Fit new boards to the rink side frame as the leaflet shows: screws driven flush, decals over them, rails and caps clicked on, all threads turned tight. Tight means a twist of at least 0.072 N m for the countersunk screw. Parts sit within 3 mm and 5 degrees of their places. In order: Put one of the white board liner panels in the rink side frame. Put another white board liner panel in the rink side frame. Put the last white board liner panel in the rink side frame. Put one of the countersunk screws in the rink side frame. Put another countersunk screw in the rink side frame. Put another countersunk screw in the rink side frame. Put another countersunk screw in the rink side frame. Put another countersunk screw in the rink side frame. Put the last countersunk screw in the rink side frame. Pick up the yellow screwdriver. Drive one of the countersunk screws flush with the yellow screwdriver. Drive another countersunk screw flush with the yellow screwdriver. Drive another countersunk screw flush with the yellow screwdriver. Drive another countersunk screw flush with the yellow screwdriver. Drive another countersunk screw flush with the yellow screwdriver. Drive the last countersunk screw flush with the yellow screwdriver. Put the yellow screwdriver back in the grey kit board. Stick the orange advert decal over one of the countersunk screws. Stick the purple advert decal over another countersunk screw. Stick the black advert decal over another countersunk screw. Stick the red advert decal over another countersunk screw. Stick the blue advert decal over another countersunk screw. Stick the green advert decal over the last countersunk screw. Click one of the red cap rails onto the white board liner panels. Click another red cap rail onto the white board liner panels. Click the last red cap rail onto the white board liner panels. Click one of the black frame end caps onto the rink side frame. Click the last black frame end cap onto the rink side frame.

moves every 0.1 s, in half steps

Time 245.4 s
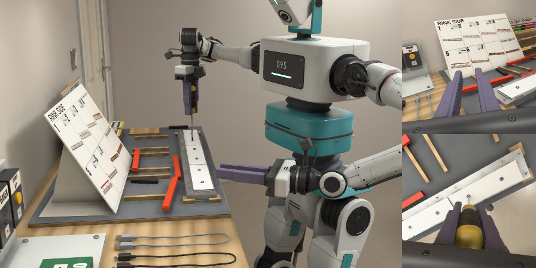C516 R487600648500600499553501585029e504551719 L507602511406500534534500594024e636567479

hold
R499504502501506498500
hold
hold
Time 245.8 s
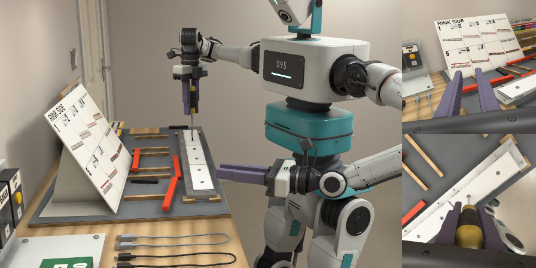C516 R487600648500600500568500573029e504551719 L507602511406500534534500594024e636567479

R500498500502488501500
R500492500502472501500e501492498
R500492500500442500500
R498496499500414500500
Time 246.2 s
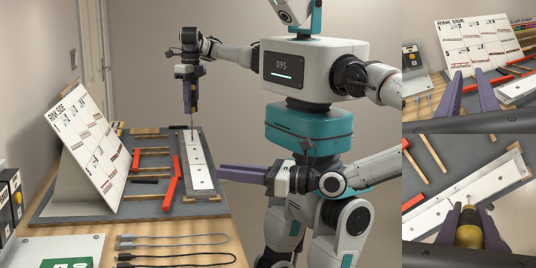C516 R487599648500600500556500583029e504550719 L507602511406500534534500594024e636567479

R500500497500400500500
R498500496500396500500
R501500496500394500500
R501500496500396500500
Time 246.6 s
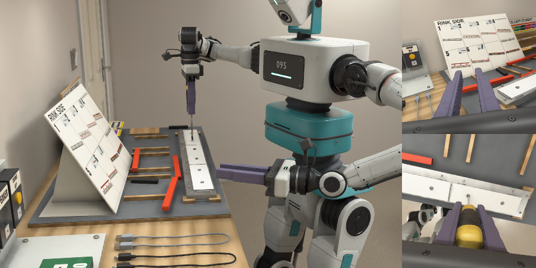C516 R487599647500600500475500597029e503551718 L507602511406500534534500594024e636567479

R502498497500396500500
R502498497500396500500
R502500497500396500500e501496498
R503500500500396500500
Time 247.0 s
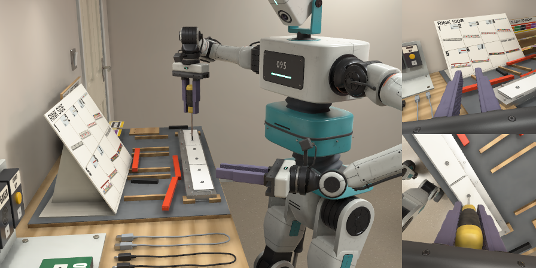C516 R487599646500600500419500559029e502551717 L507602511406500534534500594024e636567479

R503500500500396500500
R504500501500396500500
R504500501500396500500
R504500501500396500500
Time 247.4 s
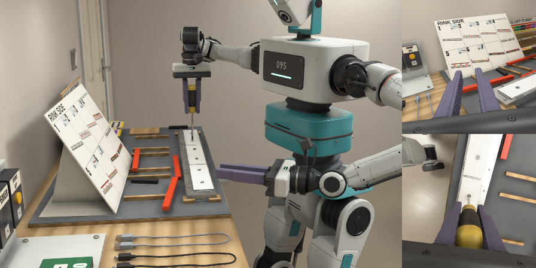C516 R488599646500600500403500475029e503551718 L507602511406500534534500594024e636567479

R503500502500396500500
R503500502500396500500
R502498501500396500500
R500498503501396498500e503496500
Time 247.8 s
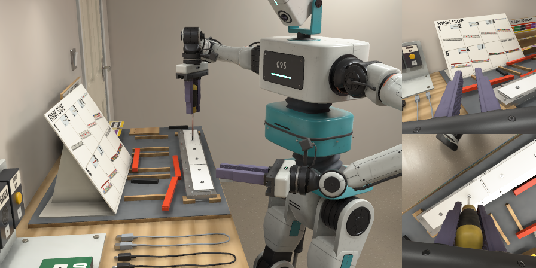C516 R489599647500600499441499419029e503552718 L507602511406500534534500594024e636567479

R500500503502396501500
R500500503500396500500
R499500504500394500500
R499500504500394500500
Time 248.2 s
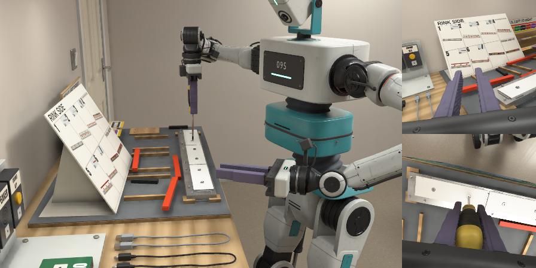C516 R489599647501600500525500403029e504552718 L507602511406500534534500594024e636567479

R498500503502396501500
R498500503502404501500
R499504502500440500500
R500508500500486500500
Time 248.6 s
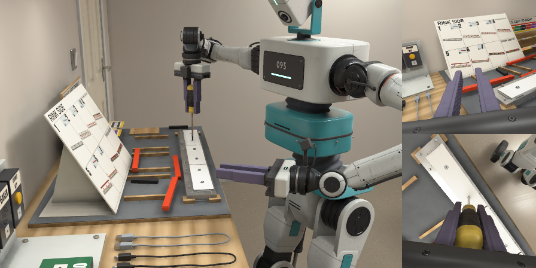C516 R488599648500600500577500436029e504552719 L507602511406500534534500594024e636567479

R501508498500540500500
R503506500500584500500
R504504498500604500500
R502504497501608498500e501496498
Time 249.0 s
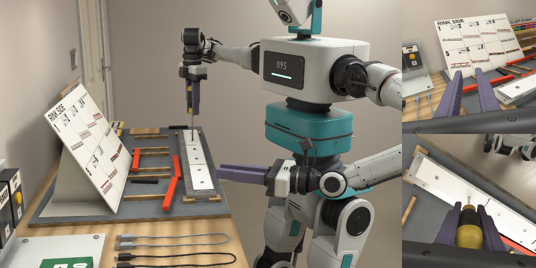C516 R489600648499600500539500408029e504552719 L507602511406500534534500594024e636567479

R500504497501608498500
R500504497500608500500
R500504497500608500500
R500504497500608500500
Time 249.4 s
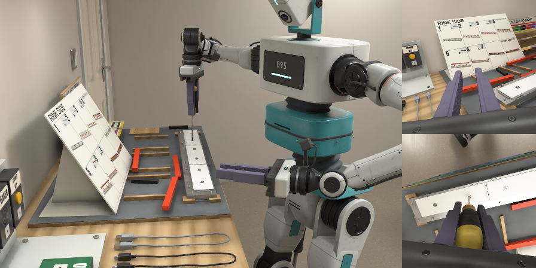C516 R489600647500600500470500404029e503552718 L507602511406500534534500594024e636567479

R498504499500608500500
R497504498500608500500
R496504499500608500500
R496504499500608500500e504496501
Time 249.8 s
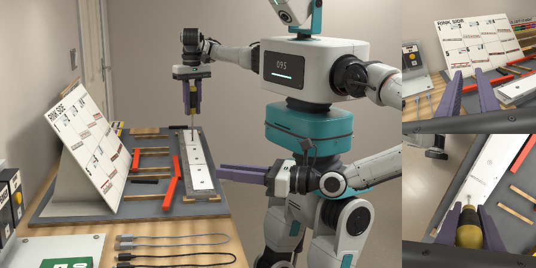C516 R488600646500600500407500464029e502552717 L507602511406500534534500594024e636567479

R497504500500608500500
R497504500500608500500
R496504502500608500500
R496504502500608500500
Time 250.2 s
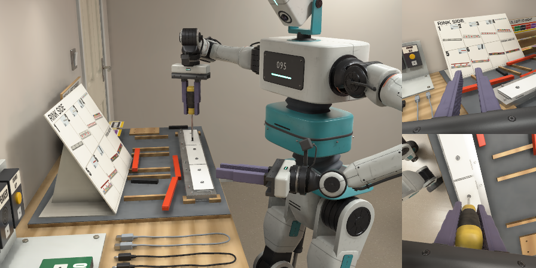C516 R487600646500600500409500542029e503551718 L507602511406500534534500594024e636567479

R498504503500608500500
R498504503500608500500
R499504504502608501500
R499504504502608501500
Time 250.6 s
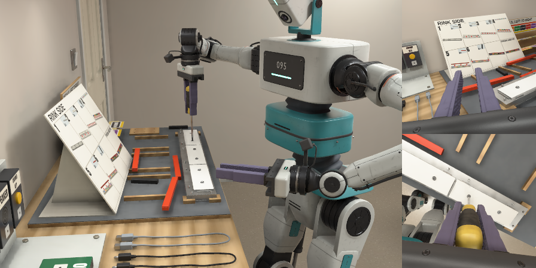C516 R487600647500600500467500594029e503552718 L507602511406500534534500594024e636567479

R499504504500608500500e506496502
R499504504500608500500
R502504504502608501500
R502504504503602500500
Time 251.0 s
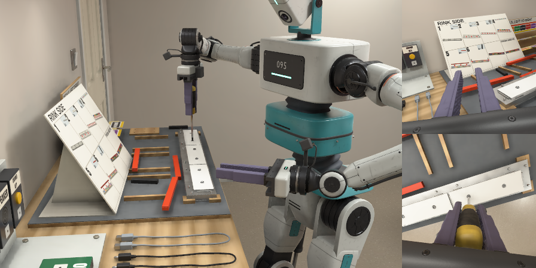C516 R487600648500600500545501590029e504551719 L507602511406500534534500594024e636567479

R500504503501564498500
R500504503500524500500
hold
hold
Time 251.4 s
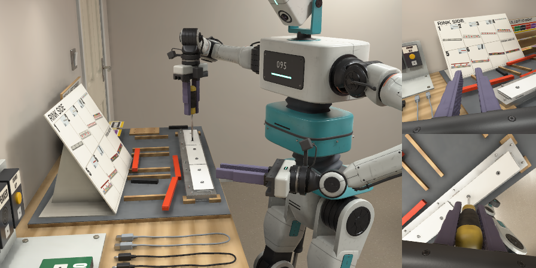C516 R487600648499600499568501573029e505551719 L507602511406500534534500594024e636567479

R499498502501490498500
R497492500501474498500
R498492499502442501500
R500496497502412501500
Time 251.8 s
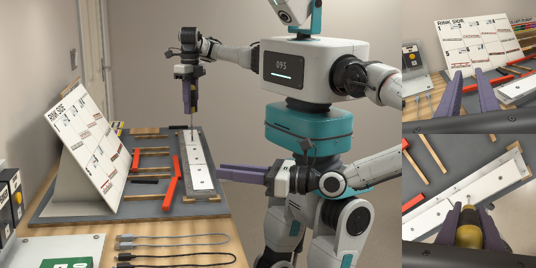C516 R487599648500600500550500587029e504551718 L507602511406500534534500594024e636567479

R500500497500398500500e500496497
R499500494500396500500
R501500496500396500500
R502500497500396500500
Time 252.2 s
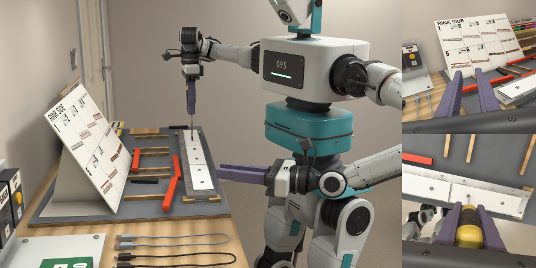C516 R487599647500600500475500597029e503551718 L507602511406500534534500594024e636567479

R501500498500396500500
R502498497500396500500
R502498497500396500500
R504500498500396500500
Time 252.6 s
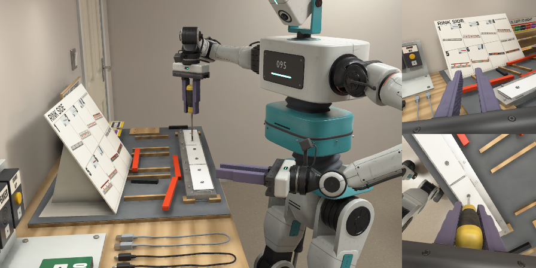C516 R487599646500600500419500559029e502552717 L507602511406500534534500594024e636567479

R503500500500396500500e504496501
R503500500500396500500
R504500501500396500500
R504500501501396498500
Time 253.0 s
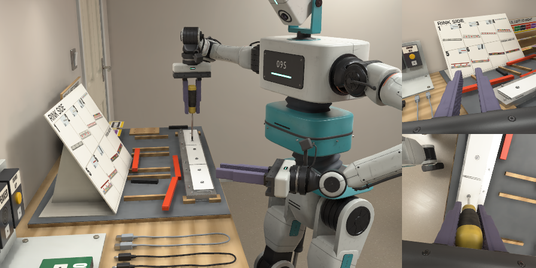C516 R488599646499600500403499475029e503551718 L507602511406500534534500594024e636567479

R503500502501396498500
R502500501500396500500
R502500504500396500500
R502498504500396500500
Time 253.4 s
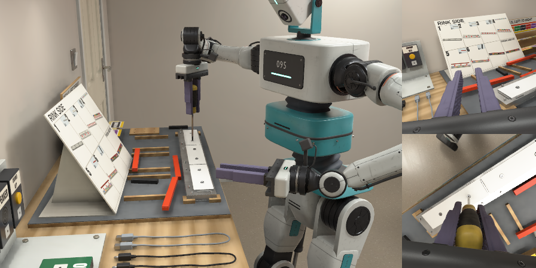C516 R489599647500600500441500419029e503552718 L507602511406500534534500594024e636567479

R502498504500394500500
R500500503500394500500e503494502 Le498500499
R500500503500396500500
R498498503502396501500
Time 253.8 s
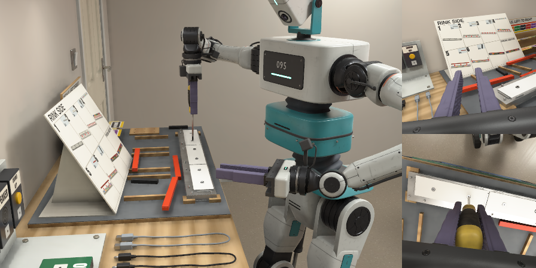C516 R489599647500600499525499403029e504551719 L507602511406500534534500594024e636567479

R498500503502396501500
R498502503500404500500
R499506502500440500500
R500508500500486500500
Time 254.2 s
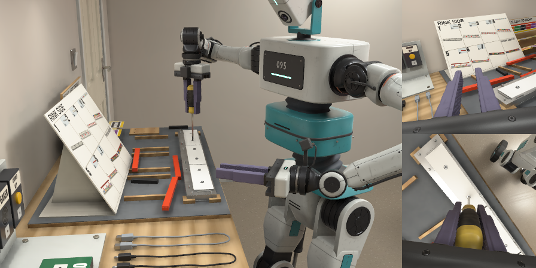C516 R488600648500600500579500438029e504552719 L507602511406500534534500594024e636567479

R501508498500540500500
R503506500500584500500
R501504498500604500500
R501504498501608498500
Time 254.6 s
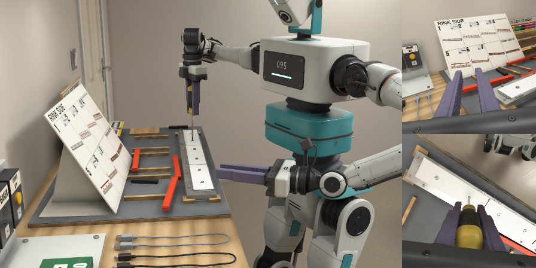C516 R489600648500600500539500408029e504552719 L507602511406500534534500594024e636567479

R500504497501608498500
R500504497500608500500
R500504497500608500500e501496498
R500504497500608500500
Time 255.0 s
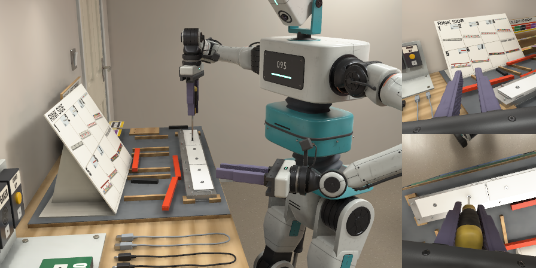C516 R489600647500600500461500408029e503552718 L507602511406500534534500594024e636567479

R500504497500608500500
R497504498500608500500
R497504498500608500500
R496504499500608500500
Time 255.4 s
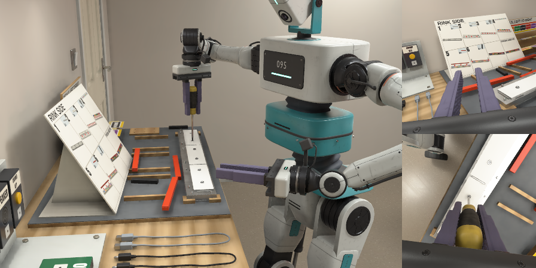C516 R488600646500600500407500464029e503552717 L507602511406500534534500594024e636567479

R497504500500608500500
R496504502500608500500e505494504 Le500502500
R496504502500606500500
R496504502500608500500
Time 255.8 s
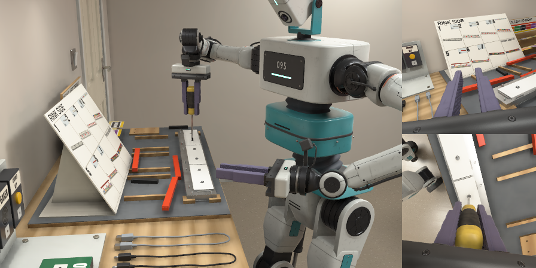C516 R487600646500600500409500542029e503551718 L507602511406500534534500594024e636567479

R498504503500608500500
R498504503500608500500
R499504504500608500500
R499504504500608500500
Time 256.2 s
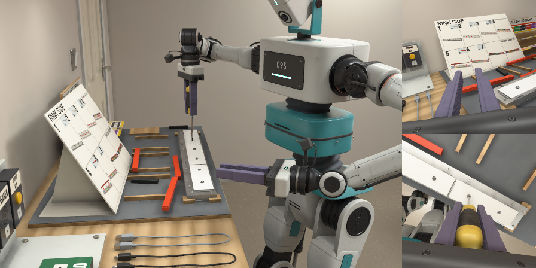C516 R487600647500600500467500595029e503551718 L507602511406500534534500594024e636567479

R499504504500608500500
R499504504503608500500
R500506503503608500500
R502506504502600501500
